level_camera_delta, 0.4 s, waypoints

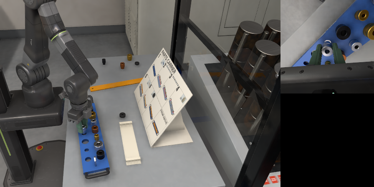R -234 768 815, 0 100 0, 41 0 91, 25. Base. Camera 824, 1 58 82, 100 -2 0

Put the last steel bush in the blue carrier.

R501502500500500500475
